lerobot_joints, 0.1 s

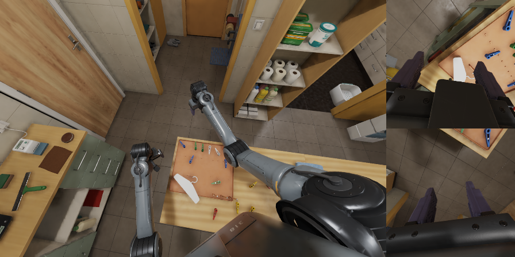R joints 28 2 3 73 1 -101 -4, 586 -283 320, 0 0 -100, 0 100 0, 54. L joints 8 -3 -19 92 -1 -100 21, 453 96 266, 0 0 -100, 0 -100 0, 94. Torso joints 771. Base. Camera 211 -30 1042, 35 -21 -91, -51 -86 0
{"right_j1.pos": 28.0, "right_j2.pos": 1.9, "right_j3.pos": 3.2, "right_j4.pos": 72.9, "right_j5.pos": 0.5, "right_j6.pos": -101.0, "right_j7.pos": -4.3, "right_grip.pos": 57, "left_j1.pos": 7.6, "left_j2.pos": -2.9, "left_j3.pos": -19.3, "left_j4.pos": 91.9, "left_j5.pos": -1.5, "left_j6.pos": -100.0, "left_j7.pos": 21.0, "left_grip.pos": 100, "t1.pos": 771.5, "forward.pos": 0.0, "left.pos": 0.0, "turn_left.pos": 0.0}

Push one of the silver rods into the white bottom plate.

{"right_j1.pos": 28.1, "right_j2.pos": 1.9, "right_j3.pos": 3.2, "right_j4.pos": 73.0, "right_j5.pos": 0.5, "right_j6.pos": -101.1, "right_j7.pos": -4.3, "right_grip.pos": 31, "left_j1.pos": 7.6, "left_j2.pos": -2.9, "left_j3.pos": -19.3, "left_j4.pos": 91.9, "left_j5.pos": -1.5, "left_j6.pos": -100.0, "left_j7.pos": 21.0, "left_grip.pos": 100, "t1.pos": 771.5, "forward.pos": -0.2, "left.pos": -0.1, "turn_left.pos": 0.0}
